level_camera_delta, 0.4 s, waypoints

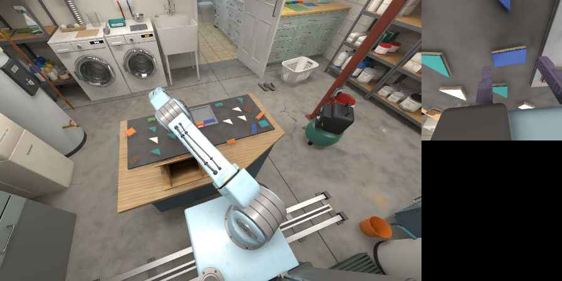R -270 693 663, 0 100 0, 91 0 42, 61. Base. Camera 744, 0 80 60, 100 0 0

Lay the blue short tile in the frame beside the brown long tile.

R500522501500502500500 B500500500
